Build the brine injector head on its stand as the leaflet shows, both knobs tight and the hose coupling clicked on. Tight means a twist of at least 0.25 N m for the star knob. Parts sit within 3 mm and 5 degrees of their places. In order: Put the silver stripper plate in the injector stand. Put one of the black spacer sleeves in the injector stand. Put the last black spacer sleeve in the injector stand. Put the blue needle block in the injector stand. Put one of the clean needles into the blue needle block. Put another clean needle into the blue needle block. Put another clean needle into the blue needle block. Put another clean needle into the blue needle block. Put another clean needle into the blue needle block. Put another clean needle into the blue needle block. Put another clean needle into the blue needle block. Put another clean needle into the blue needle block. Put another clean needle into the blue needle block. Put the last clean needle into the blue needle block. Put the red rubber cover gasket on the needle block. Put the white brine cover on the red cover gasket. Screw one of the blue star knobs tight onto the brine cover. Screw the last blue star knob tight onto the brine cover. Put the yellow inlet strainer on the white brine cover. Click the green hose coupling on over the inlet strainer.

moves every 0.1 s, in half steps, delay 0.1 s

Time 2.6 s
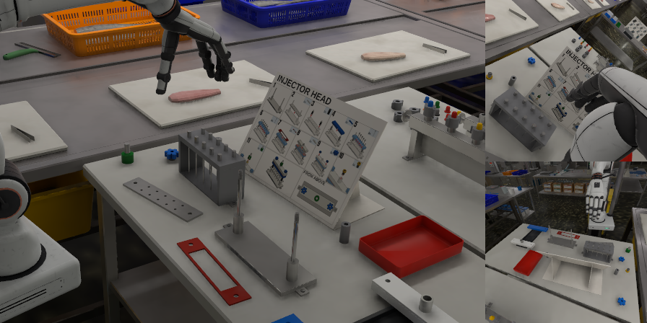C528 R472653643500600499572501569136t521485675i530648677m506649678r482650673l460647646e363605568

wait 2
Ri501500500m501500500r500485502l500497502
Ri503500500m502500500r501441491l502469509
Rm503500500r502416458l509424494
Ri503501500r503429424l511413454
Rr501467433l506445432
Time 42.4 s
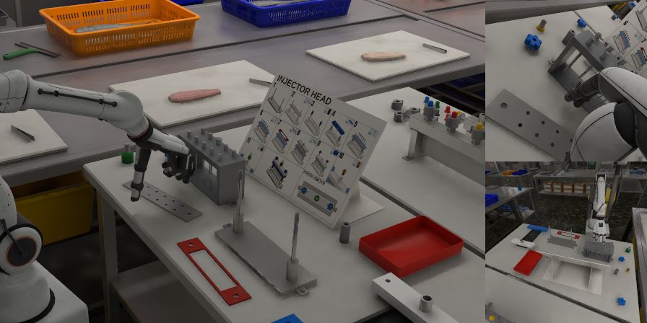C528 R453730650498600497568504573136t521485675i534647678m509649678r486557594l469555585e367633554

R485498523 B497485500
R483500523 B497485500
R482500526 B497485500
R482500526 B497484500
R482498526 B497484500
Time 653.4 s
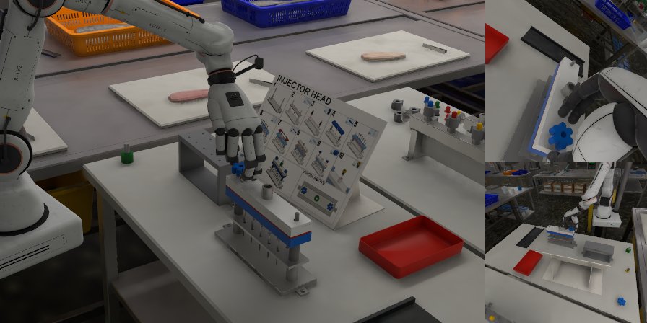C528 R505692611498600500545501411059t521527677i534606678m509606678r486557594l470555584e400589600

R500498500502464499500
R499498498502466499500
R499498498499464498500
R498498501499464498500
R498496501502464499500
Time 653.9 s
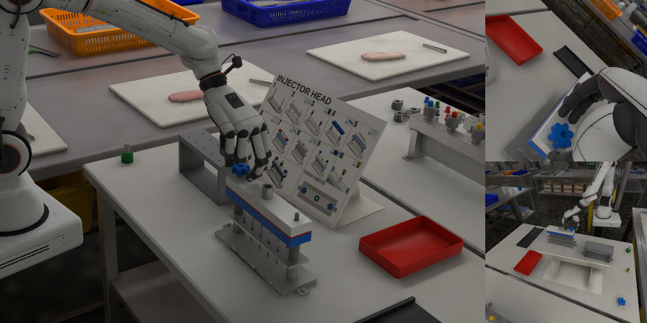C528 R505692611498600499573501432059t521527677i534606678m509606678r486557594l470555584e391587596

R497498499502464499500
R499498498502464499500
R499498498502466499500
R499496498501466497500
R497498499501464497500
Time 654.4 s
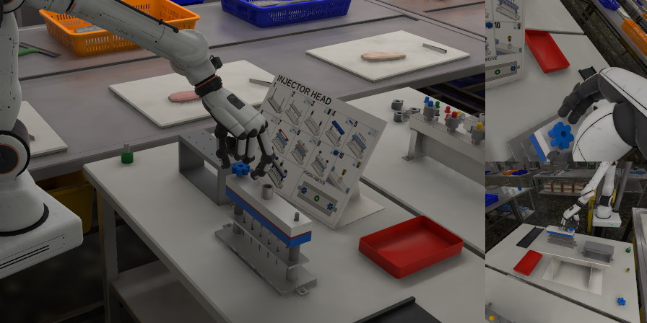C528 R505692611498600499592502461059t521527677i534606678m509606678r486557594l470555584e384585592

R497498499502464499500
R497500499500464500500
R499498498502464499500
R499498498502464499500
R499498498502466499500
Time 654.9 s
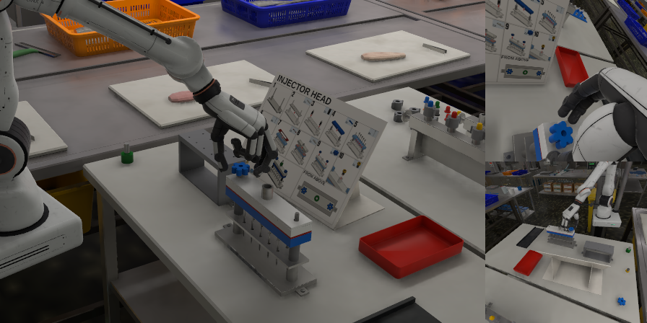C528 R505692611499600499600501496059t521527677i534606678m509606678r486557594l470555584e380585591

R500500500502468499500
R500500500503468501500
R498500501503466501500
R498500501502464499500
R498498501502464499500
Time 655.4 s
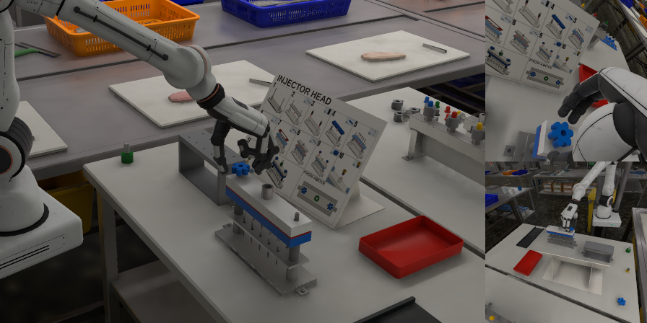C528 R505692610499600498596501528059t521527677i534606678m509606678r486557594l470555584e381585590

R500498500503464501500
R500498500503464501500
R499498503503464501500
R499498503503464501500
R498500501501464502500
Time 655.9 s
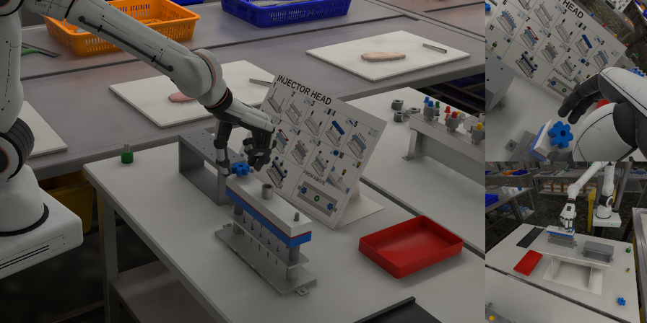C528 R505692610500600498580501559059t521527677i534606678m509606678r486557594l470555584e386586589

R498500501501464502500
R498500501503464501500
R498498501503464501500
R498500501501464502500
R498500501501464502500
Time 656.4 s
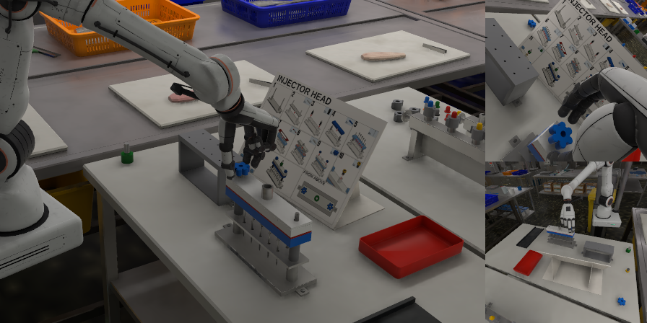C528 R505692610501600498555501584059t521527677i534606678m509606678r486557594l470555584e395587588

R498500501501464504500
R498500501501464504500
R498500501501464502500
R498500501501464502500
R496500501499464503500
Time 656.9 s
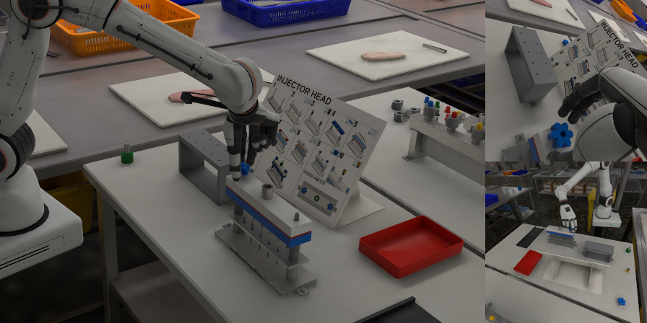C528 R506692610502600499523501597059t521527677i534606678m509606678r486557594l470555584e405590587

R496500501499464503500
R498498501501464502500
R498500501501464502500
R498500501499464503500
R498498501499470503500
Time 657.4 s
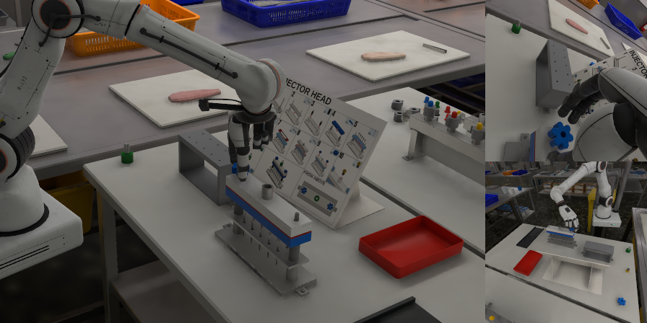C528 R506692611502600499488501599059t521527677i534606678m509606678r486557594l470555584e415595586

R498498501499480503500
R497500499499490503500
hold
hold
R496498501500498500500
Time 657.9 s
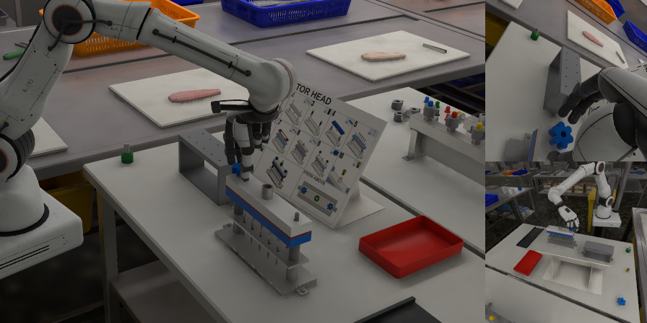C528 R506692610501600499474501597059t521527677i534606678m509606678r486557594l470555584e420597587

R497498503500496500500
Rt500505500i500494500m500494500
hold
Rt500505500i500494500m500494500
Rt500504500i500494500m500494500
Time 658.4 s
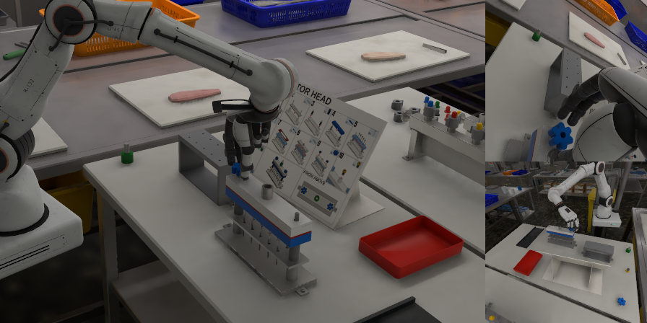C528 R506692611501600499473501596049t522531677i534601678m509601678r486557594l470555584e421598587

Rt500504500i500494500m500494500
Rt500504500i500494500m500494500
Rt500504500i500494500m500494500
Rt500505500i500494500m500494500
Rt499500500i500494500m500494500
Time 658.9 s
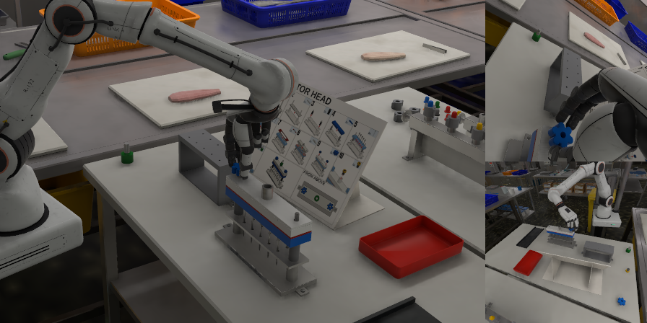C528 R506692611501600499473501596036t522535677i534592678m509592678r486557594l470555584e421598587

Rt500503499i500498499m500498499
Rt500510498i499496499m500496498r500500498l501500498
Rt501516497i499494498m499494497r500500496l501501496
Rt501517496i499493498m499493497r500500496
Rt501517496i499491498m499491497r500500496l501501496
Rm500491497r500500496l501501497
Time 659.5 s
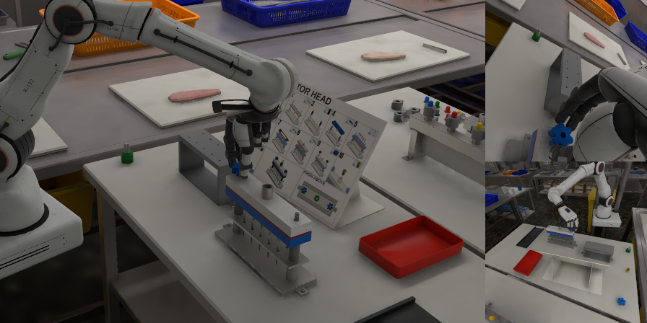C528 R506692611501600499473501596033t521537677i534591678m509591678r486557590l470556581e421598587

Rr500501496l501501497
Rr500501496l500501497
hold
Rr500501496l500501497
R498498501500506500500
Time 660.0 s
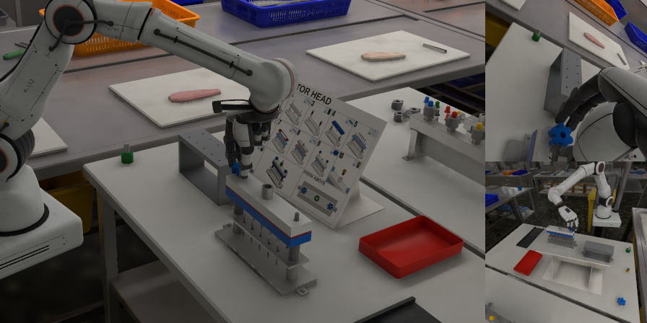C528 R506692611501600499473501596032t521537677i534590679m509590678r486558584l470558576e421598587

R498498501500514500500r499501497l500501497
R498500501500524500500t502517496r499502498
R498500501499532498500
R500500500499536498500
R497502499501536497500r500502499l500500499
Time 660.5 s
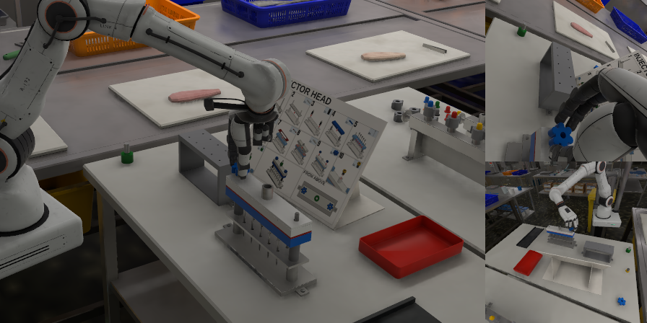C528 R506692611500600499490501599032t521537677i534590679m509590678r486560580l469559573e417595587

R497502499501536497500
R497500499499536498500
R498500501499536498500
R498502501499538498500
R497500499499538498500
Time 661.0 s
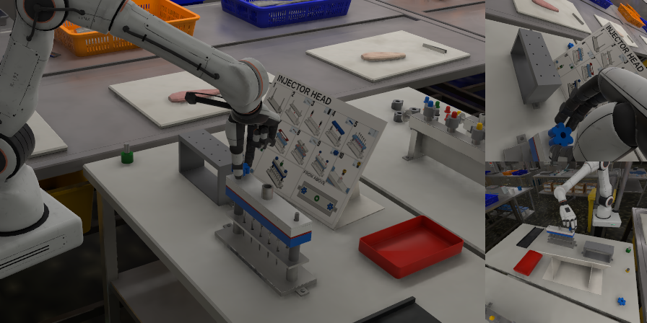C528 R506692611500600499524501597032t521537677i534590679m509590678r486561580l469559572e407591587

R497500499499536498500
R497500499499536498500
R497500499499536498500
R497500499499536498500
R497500499499536498500
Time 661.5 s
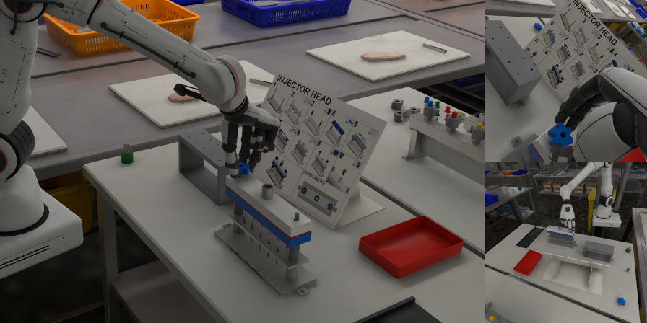C528 R506692611499600499556501583032t521537677i534590679m509590678r486561580l469559572e397588588

R497500499499536498500
R497500499499536498500
R497500499499536498500
R497500499498536501500
R497500499498536501500
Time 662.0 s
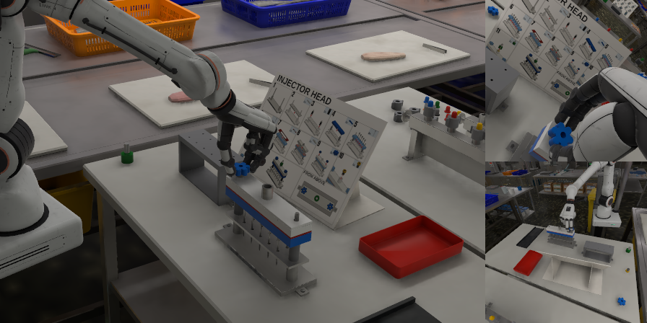C528 R506692611500600500582501558032t521537677i534590679m509590678r486561580l469559572e388586589

R497500499497536499500
R497500499497536499500
R497500499498538501500
R497500499498536501500
R497500499497534499500t503517496i498491497
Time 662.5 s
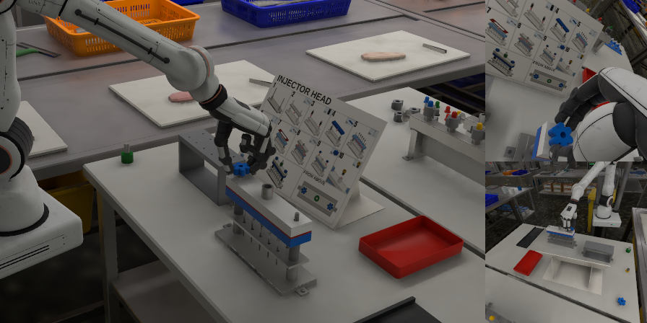C528 R506692611499600500597501526032t521537677i534590679m509590678r486561580l469559572e382585590

R496500500497534499500
R496500500498534501500
R497500499498536501500
R497500499498536501500
R497500499498536501500
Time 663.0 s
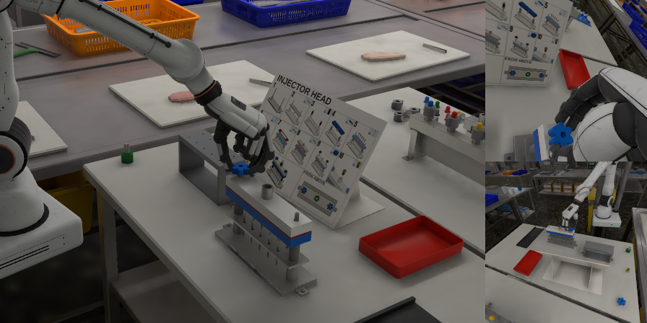C528 R506692611499600500600501493032t522537677i534590678m509590678r486561580l469559572e380585591

R497500499498536501500
R497500499498536501500
R497500497498538501500
R497500497498538501500
R497500499498536501500
